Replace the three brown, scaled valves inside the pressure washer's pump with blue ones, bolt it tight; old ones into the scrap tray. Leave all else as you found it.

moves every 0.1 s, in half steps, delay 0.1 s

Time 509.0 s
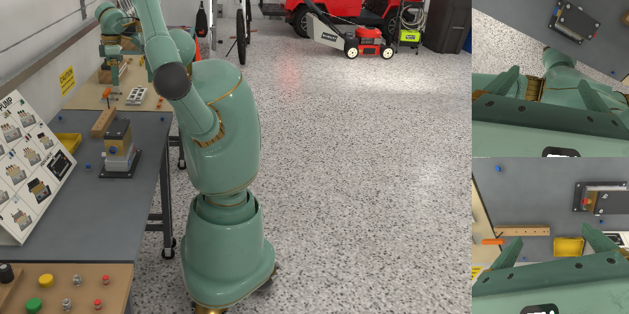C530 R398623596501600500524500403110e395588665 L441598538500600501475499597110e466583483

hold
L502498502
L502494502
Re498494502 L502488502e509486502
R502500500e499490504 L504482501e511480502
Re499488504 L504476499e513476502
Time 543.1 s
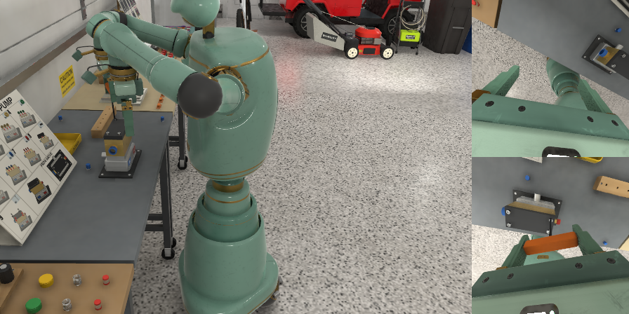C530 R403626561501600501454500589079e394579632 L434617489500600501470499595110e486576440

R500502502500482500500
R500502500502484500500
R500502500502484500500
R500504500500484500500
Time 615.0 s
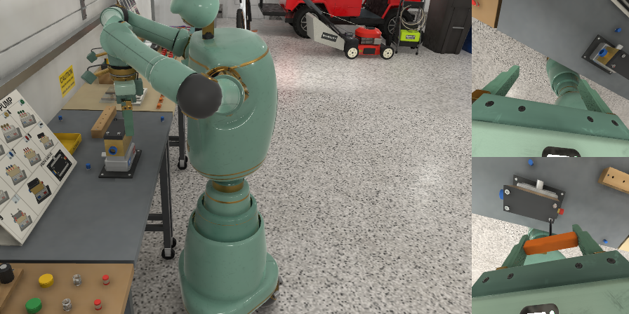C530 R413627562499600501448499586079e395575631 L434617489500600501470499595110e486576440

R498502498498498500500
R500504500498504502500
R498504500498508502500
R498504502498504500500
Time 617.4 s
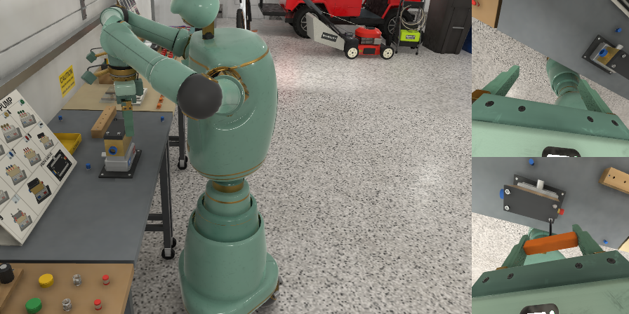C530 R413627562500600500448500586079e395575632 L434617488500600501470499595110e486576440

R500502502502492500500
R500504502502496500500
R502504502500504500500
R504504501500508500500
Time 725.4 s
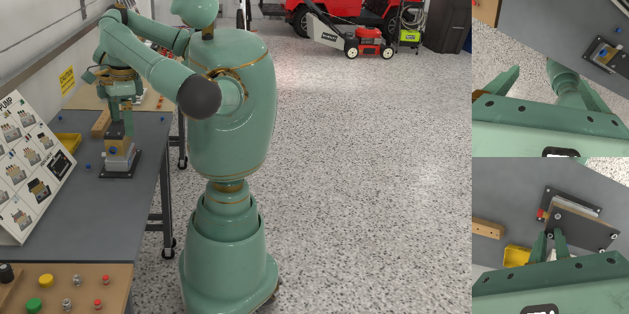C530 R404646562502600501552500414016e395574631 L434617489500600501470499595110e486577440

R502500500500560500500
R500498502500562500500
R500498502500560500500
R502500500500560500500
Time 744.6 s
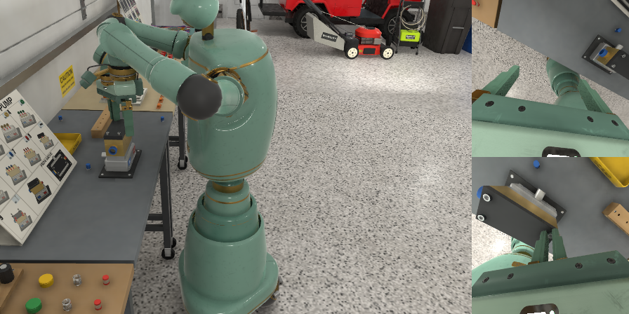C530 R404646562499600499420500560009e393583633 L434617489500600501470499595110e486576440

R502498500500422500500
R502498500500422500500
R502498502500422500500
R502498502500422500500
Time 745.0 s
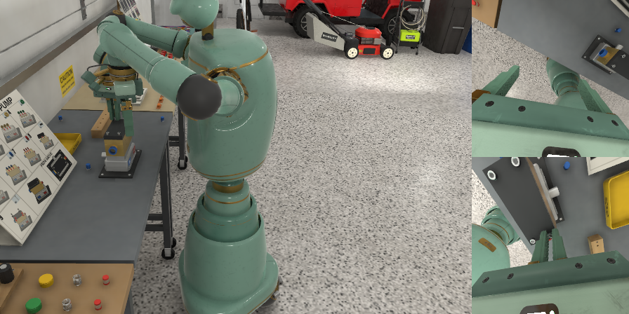C530 R404646562500600499400500505009e393580633 L434617489500600501470499595110e486577440

R502498502500422498500
R502498502500422498500
R502498502500422500500
R500498500500422500500
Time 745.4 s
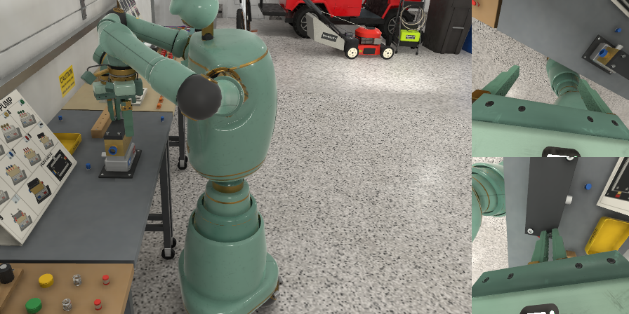C530 R404646562501600499415501448009e394578633 L434617489500600501470499595110e486577440

R500498500500422498500
R500498502500422500500
R500498502500422500500
R502498502500422500500
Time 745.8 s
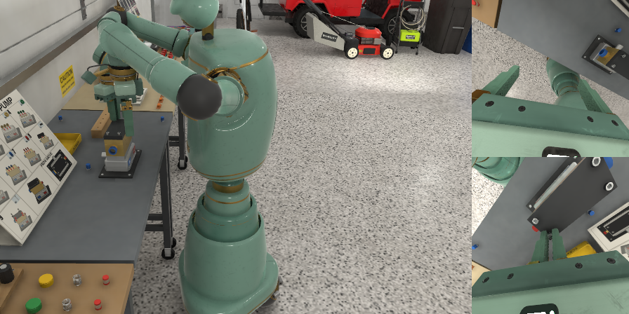C530 R404646562502600500459500409009e395576632 L434617489500600501470499595110e486577440

R502498500500424500500
R502498500500422498500
R502498500500422498500
R500498502500422500500
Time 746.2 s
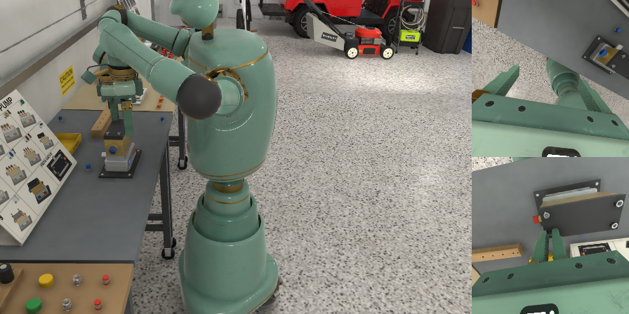C530 R404646562502600501517500401009e395575632 L434617489500600501470499595110e486577440

R500498502500422500500
R500498502500438500500
R500498500500468500500
hold
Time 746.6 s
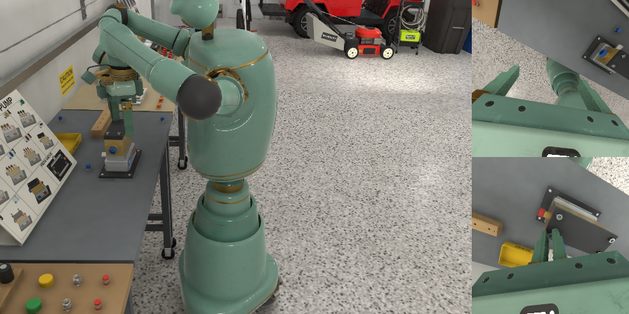C530 R404646562502600502566500425009e396573631 L434617489500600501470499595110e486577440

hold
R500500500500500500500
R502498500
hold
R502496500
R502500500
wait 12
R500498502
hold
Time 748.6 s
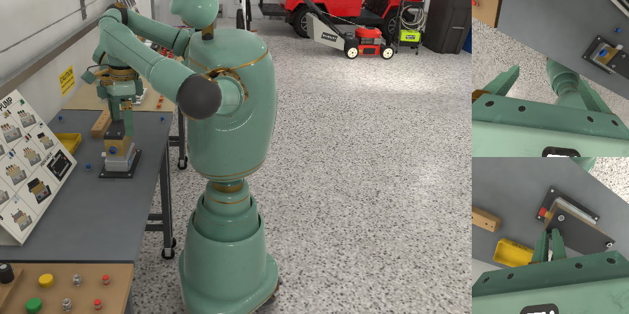C530 R404646562502600502569500428009e396573631 L434617489500600501470499595110e486577440

hold
hold
R500500502500500500507
hold
hold
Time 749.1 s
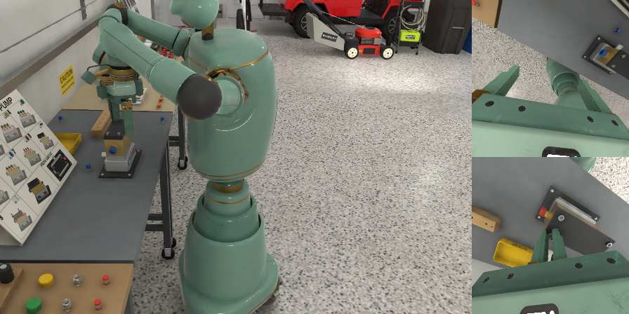C530 R404646562502600502569500428016e396573631 L434617489500600501470499595110e486576440

R502498500
hold
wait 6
R500500500500514500500
R500500500500538500500
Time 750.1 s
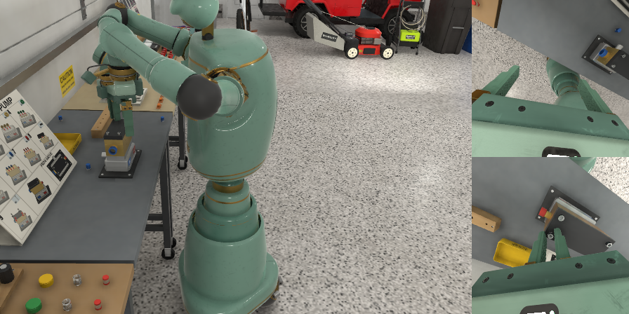C530 R404646562502600502568500427016e396573631 L434617489500600501470499595110e486577440

R500498500500556500500
R500498500500560502500
R502500500500560502500
R502500500500560500500
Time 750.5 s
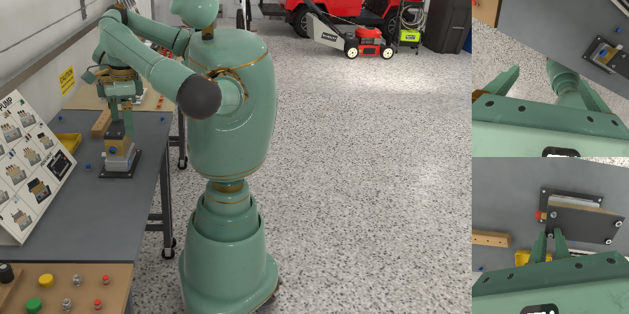C530 R404646562502600501534501406016e395574632 L434617489500600501470499595110e486577440

R502498502500560500500
R502498502500560500500
R502500500500562500500
R500500500500562500500
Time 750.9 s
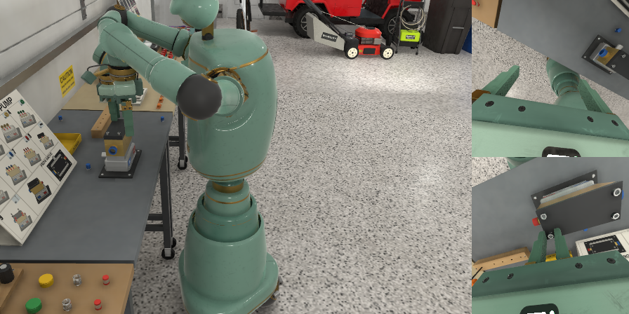C530 R404646562502600500488501401016e395575632 L434617489500600501470499595110e486577440

R500500500500560502500
R500498500500560502500
R502498500500560500500
R500500502500560500500
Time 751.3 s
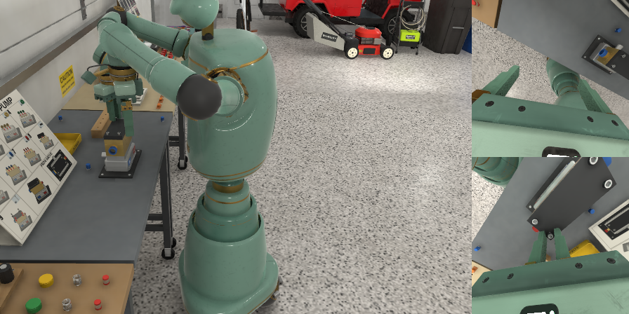C530 R404646562502600500444501417016e394577632 L434617489500600501470499595110e486577440

R500500502500560500500
R500500500500560502500
R500500500500560502500
R502498500500560500500
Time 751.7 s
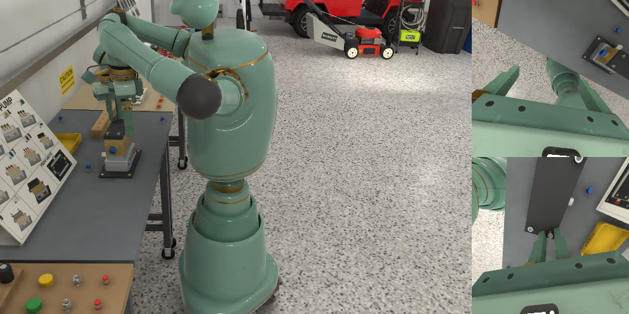C530 R404646562501600500413501451016e394578633 L434617489500600501470499595110e486577440

R500498500498560500500
R500500502500560502500
R502500502500560500500
R502498500500560500500
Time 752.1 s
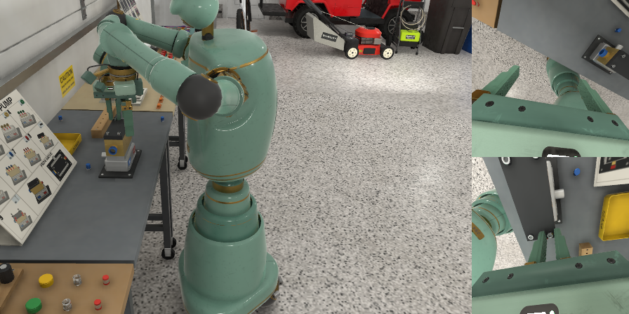C530 R404646562500600499400500495016e394580633 L434617489500600501470499595110e486577440

R500498500500560500500
R500500500500560502500
R500500500500562502500
R502500500500560500500
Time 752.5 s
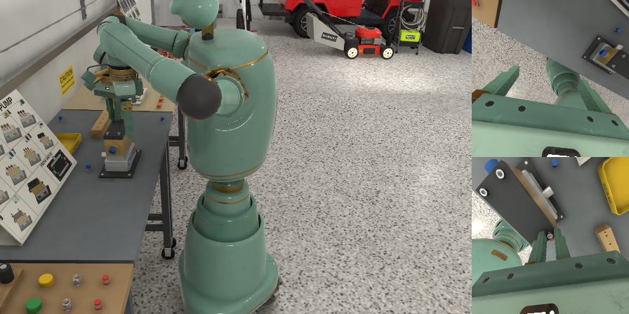C530 R404646562499600499408500540016e393581633 L434617489500600501470499595110e486577440

R502500500500560500500
R500498502500546500500
R500498502500522500500
hold
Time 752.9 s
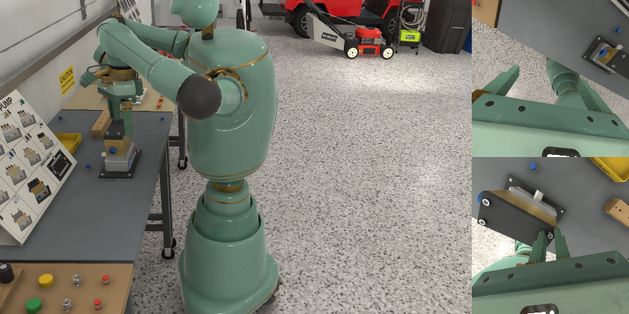C530 R404646562499600499430500572016e393583633 L434617489500600501470499595110e486577440

hold
hold
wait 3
R502500500500500500495
hold
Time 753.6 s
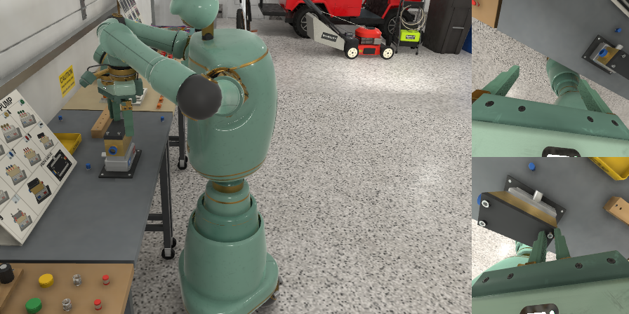C530 R404646562499600499431500572012e393583633 L434617489500600501470499595110e486577440

R500500500500500500497
hold
hold
hold
R500498500500500500497
R500498500500500500505
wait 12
R500498500500482500500
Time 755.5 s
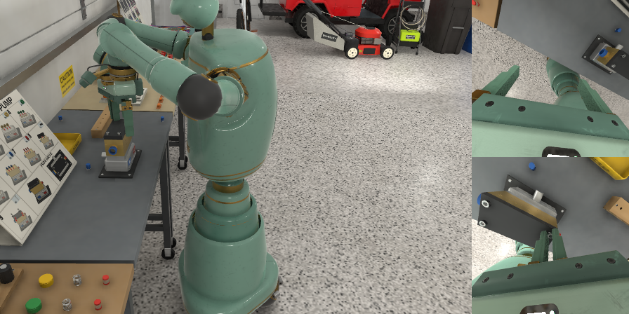C530 R404646562499600500431500572009e393583633 L434617489500600501470499595110e486577440

R500498500500450500500
R502498500500430500500
R502498500500422500500
R502498500498420500500
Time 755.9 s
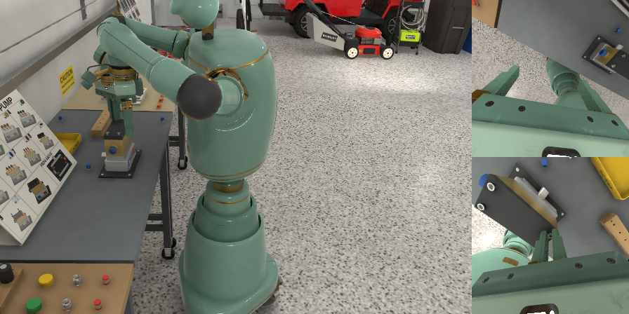C530 R404646562499600500412500547009e393582633 L434617489500600501470499595110e486577440

R502498500498422500500
R502498500500424500500
R502498500500422498500
R502498500500422498500
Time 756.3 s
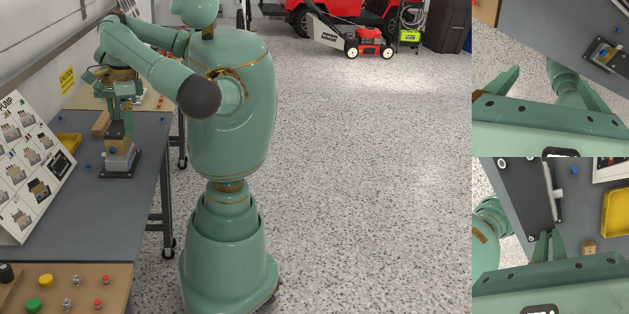C530 R404646562500600499401500488009e394579633 L434617489500600501470499595110e486577440

R502498502500422500500
R502498502500422500500
R502498502500422500500
R502498502500422498500
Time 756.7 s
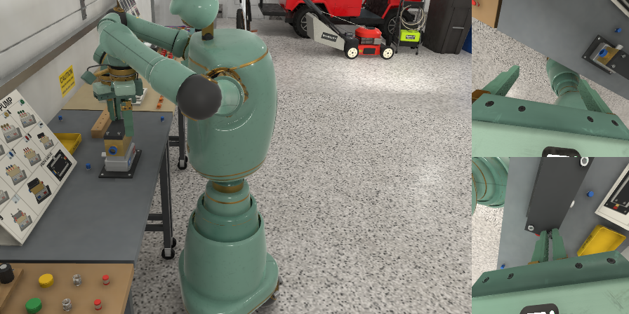C530 R404646562501600499425500434009e394578633 L434617489500600501470499595110e486577440

R502498502500422498500
R502498502500422500500
R500498502500422500500
R500498502500422500500
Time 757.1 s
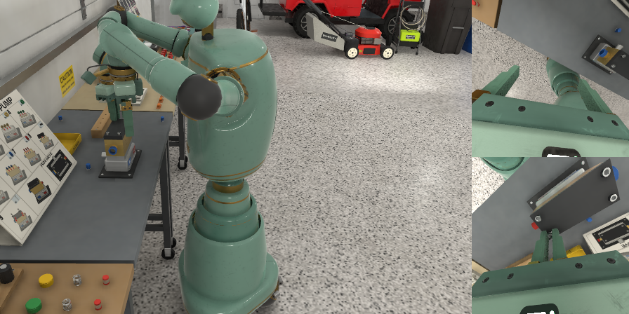C530 R404646562502600500475500403009e395576632 L434617489500600501470499595110e486577440

R500498502500422500500
R500498502500422500500
R500498502502422500500
R500498502502422500500
